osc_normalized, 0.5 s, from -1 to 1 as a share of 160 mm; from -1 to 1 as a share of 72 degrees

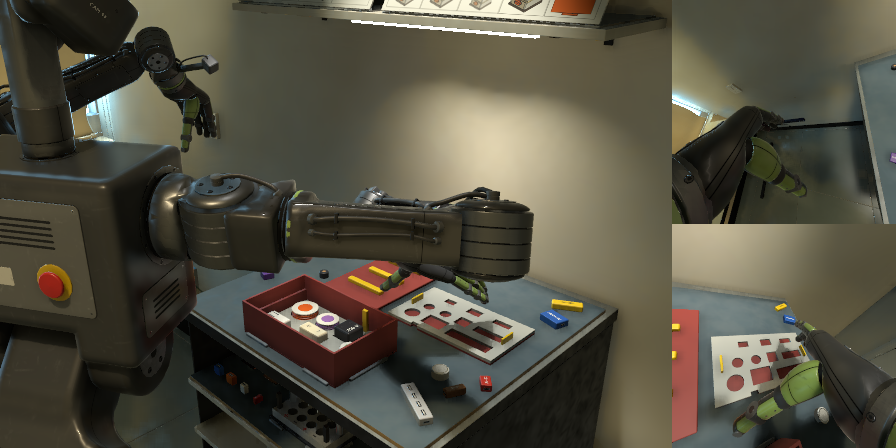R 375 -438 80, 22 0 -97, 34 -94 8, 96, tips 46 -32 110, 27 143 97, 4 131 118, -15 128 112, -37 120 89. L 567 87 281, 0 0 -100, -100 0 0, 96, tips 15 12 123, 21 -106 124, 4 -106 125, -13 -107 122, -28 -104 102. Base. Camera -637 -565 640, 89 26 -38, 28 -96 -2

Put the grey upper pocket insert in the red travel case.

[0.174, -0.219, -0.268, -0.014, 0.025, -0.368, -1.00, 0.048, -0.002, -0.008, 0.000, 0.000, 0.000, 0.000, 0.011, -0.006, 0.000, 0.000, 0.000, -0.001, 0.000, 0.000, 0.002, 0.001, -0.001, 0.000, 0.000, 0.000, -1.00, 0.000, 0.000, 0.000, 0.000, 0.000, 0.000, 0.000, 0.000, 0.000, 0.000, 0.000, 0.000, 0.000, 0.000, 0.000, 0.000, 0.000, 0.000]
